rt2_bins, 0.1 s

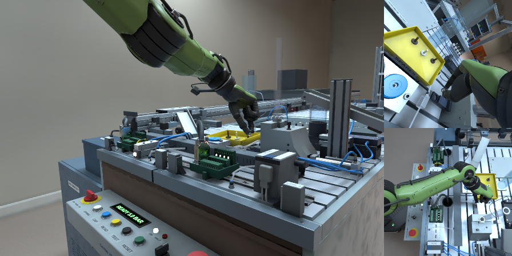R 471 -613 851, -26 -28 -93, 69 -72 2, 1, tips 15 35 124, 16 57 126, 7 45 64, -10 42 58. Camera -303 -473 980, 99 4 -15, 4 -100 -3

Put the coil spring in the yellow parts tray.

0 134 130 130 128 127 135 255 128 128 128 128 128 128 128 128 128 128 128 128
